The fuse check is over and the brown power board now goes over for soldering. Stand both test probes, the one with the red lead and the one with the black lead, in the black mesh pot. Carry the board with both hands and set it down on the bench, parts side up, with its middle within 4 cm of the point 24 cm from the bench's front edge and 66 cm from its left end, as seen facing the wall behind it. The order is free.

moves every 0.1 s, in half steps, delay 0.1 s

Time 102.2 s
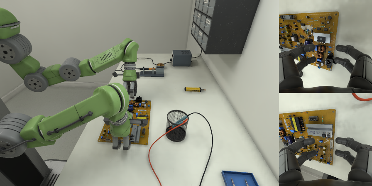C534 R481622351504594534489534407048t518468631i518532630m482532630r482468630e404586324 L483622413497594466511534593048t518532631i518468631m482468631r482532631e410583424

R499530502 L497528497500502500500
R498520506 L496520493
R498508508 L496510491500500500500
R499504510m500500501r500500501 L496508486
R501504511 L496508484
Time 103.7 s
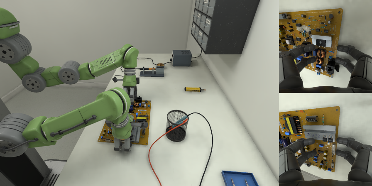C534 R481628354505594533489533406050t518468631i518534631m482534631r482468631e404587325 L482628411497595468511532594050t518534631i518468631m482468631r482534631e410586423

R496470505i500495500 L496470491t500493499r500495499
R494466505i500493498m500492499 L496466493t500493499r500494499
R494474507i500492497m500491498 L493474494r500494498
Ri500491497m500490497 L494486492
Ri500490496 Lt500493500
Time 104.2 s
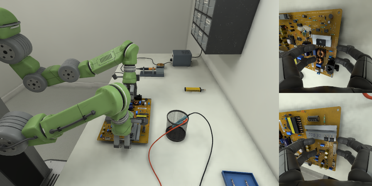C534 R481623354504594533489534406052t518468631i518536633m482536633r482468631e404585325 L482623410496594467511533594050t518534632i518468631m482468631r482533632e410583423

R496496505i500490496m500489496 Lr500494498
Ri500490496m500489496
Ri500490496m500489496 L496494491t500492499r500493497
R497492512i500490497 L497490495
R499482525m500489497 L500480506
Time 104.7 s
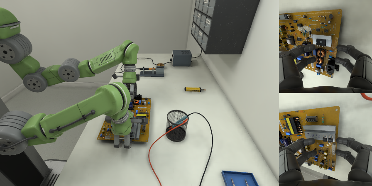C534 R482623354504594533489533406050t518468631i518533630m482534631r482468631e405584325 L482623410496594467511533594050t518534633i518468631m482468631r482534632e410582423

R505472541m500489497e513476518 L506472523e507492504
R510468559501502498500i500490498e517472526 L514468539497502497500r500492496
R514470573 L520472554t500491499
R513480583501502496500m500488497 L523478565497502495500
R515486590501502496500 L524488569499504496500r500491496
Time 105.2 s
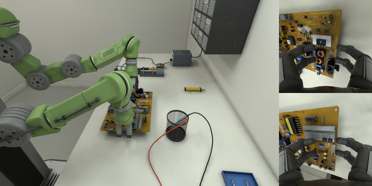C534 R484618363506594533488533406049t518468631i518533630m482533631r482468631e407580330 L485618420496594466512534593050t518534633i518468631m482468631r482533632e413578428

R515490592501504496500i500490498 L524490569500504494500r500491495
R515490590502504494500 L525490570498504493500
R514492589m500488496 L524492567498502493500
R514492589504502495500 L524494567498502493500r500491495
R513498585502504494500 L523500563498502493500
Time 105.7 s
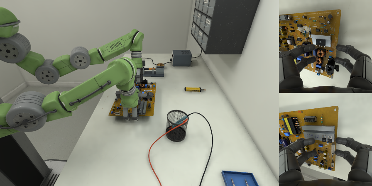C534 R489617383509594531487533406048t518468631i518532630m482533631r482468631e412577340 L492617441498594466517534593049t518533633i518468631m482468631r482533631e420572438

R512504581 L521506556
R510508574503502497500 L519510549500502494500r500491495
R508510565503502497500 L517512542r500491495
R506512552 L512512529499502496500r500490494
R501508540503500497500e508484517 L508510517t500491500e512510516
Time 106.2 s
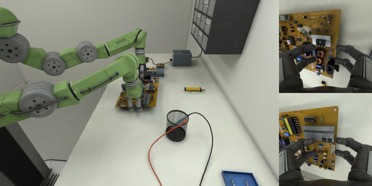C534 R494620401513594531485533407048t518468631i518532630m482533631r482468631e415572350 L498620458500594466520533592049t518533633i518468631m482468631r482533631e426568448

R497500526503500497500e502494513 L501502502e507514504
R494494515m500488495 L498498491
hold
L498494485497500497500
Ri500491499m500487495 Lr500490494
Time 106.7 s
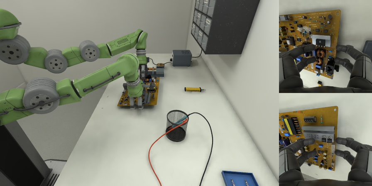C534 R495621405515594531485533407048t518468631i518532630m482533631r482468631e416572352 L499622462501594466520533592049t518533633i518468631m482468631r482532631e428568450

R493494510 Lt500492499
R493496510 L498498487
R493502510 L498502485
R493508508 L496508484
R491512508 L498510485
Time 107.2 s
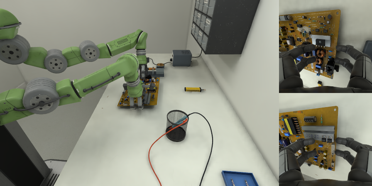C534 R495622405515594531485533407048t518468631i518532630m482533631r482468631e416572352 L499622462501594466521533592048t518532633i518468631m482468631r482532631e428569451

R491512508 L498512485
R493510510i500492499 L498510485r500490494
R493510508m500487495 L496510486r500490494
R492510506 L497510489t500493500
R491512504m500488496 L500510492
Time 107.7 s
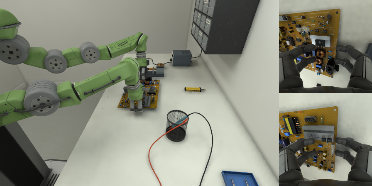C534 R495626405515594531486533407047t518468631i518531630m482531629r482468631e416574352 L499627462501594466521533592048t518531632i518468631m482468631r482532631e428571451

R490506499m500489497 L501504496r500490494
R491500495i500495499m500490498 L500502500
R494498492m500492499 L501502504r500497498
R496494491i500498500m500495500 L500502506t500497500r500506504
R496496491i500502500m500497500 L498502506t499500500r500509505
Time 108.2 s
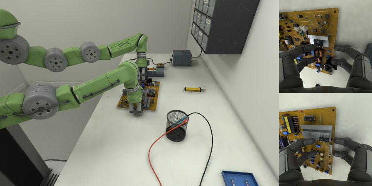C534 R494628403514594532486534407042t518468631i518526630m482525628r482468631e415577351 L500627464501594466521533592043t519527633i518468631m482468631r482523625e429570452

Ri500505501m500499500 L497502503t499503501
Ri500506501m500504501 Lt500505501
R497498497m500508502 Lt500506501
Rm500508502 Lt500507501
Ri500501500 Lt500507500
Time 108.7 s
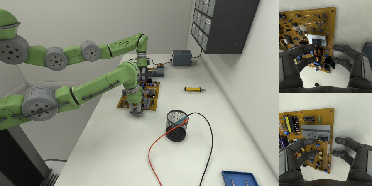C534 R494628402514594532486534407047t518468631i518531631m482526630r482468631e414577350 L500627465502594465521533592043t518527632i518468631m482468631r482531630e429569452

R498490499t500498503i500504504m500507505r500496504 L494496498t500507502i500498502m500499502r500502503
R498470499499500498500t500494509i500509512m500512513r500491512 L494474498499500498500t501511509i500493509m500493509r500508510
R492446500499500496500t500487515i500509513m500514516r500491513 L490448499497500495500t501519516i500489515m500489515r500512515
R477428500500500494500i500509510m500510511r500491510 L477426500498500493500t500513512i500490512m500490512r500510512
R460420501498500491500i500505505m500504504r500495505 L458418500498500493500t500504504
